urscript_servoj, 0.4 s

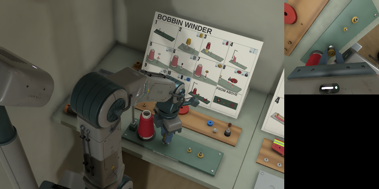R joints 13 -6 -6 137 -1 50 31, 329 -99 66, 0 0 -100, -77 -64 0, 24. Torso joints 355. Base. Camera -419 -249 1046, 66 21 -72, 31 -95 1
servoj([0.2336, -0.1079, -0.1130, 2.3850, -0.0178, 0.8673, 0.5413])
rq_move(200)
set_torso([0.355])
set_base([0.000, 0.000, 0.0000])

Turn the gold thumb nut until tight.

servoj([0.2374, -0.1075, -0.1094, 2.3842, -0.0161, 0.8700, 0.5932])
rq_move(228)
set_base([0.000, 0.000, -0.0005])
